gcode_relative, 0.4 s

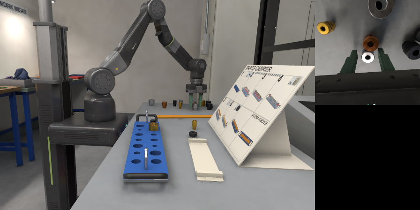R 536 238 30, 0 -1 -100, 95 30 -1, 43. Base. Camera 380 -954 264, -5 98 -20, 100 6 2

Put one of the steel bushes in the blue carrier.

G91 G1 X-0.3 Y-0.3 Z-0.1 A-0.1 B0.1 C0.0 S3.4
